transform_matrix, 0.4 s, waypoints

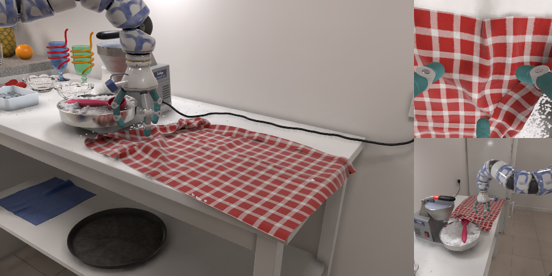R 552 -239 78, 0 0 -100, 53 85 0, 89, tips 0 -57 147, 43 25 147, -43 25 147. Camera -137 -893 406, 78 51 -36, 56 -83 3
matrix: -0.849 0.528 0.004 0.552 0.528 0.849 -0.002 -0.239 -0.005 0.000 -1.000 0.078; gripper: 0.089; thumb: 0.000 -0.057 0.147; index: 0.043 0.025 0.147; middle: -0.043 0.025 0.147

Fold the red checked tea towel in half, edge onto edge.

matrix: -0.973 0.232 0.001 0.576 0.232 0.973 0.001 -0.263 -0.001 0.001 -1.000 0.102; gripper: 0.100; thumb: 0.000 -0.058 0.147; index: 0.050 0.029 0.147; middle: -0.050 0.029 0.147
